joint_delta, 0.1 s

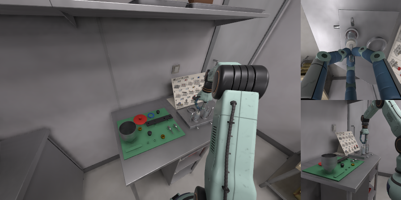R joints 51 30 80 6 65 -15, 355 -430 170, 0 0 -100, 79 -62 0, 4, tips 0 -9 145, 9 5 146, -9 5 146. Torso joints 280. Base. Camera 48 167 665, 70 -39 -60, -49 -87 0

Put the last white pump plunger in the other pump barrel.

R499505508501488499496t500513493i482490488m516491490 B500500500
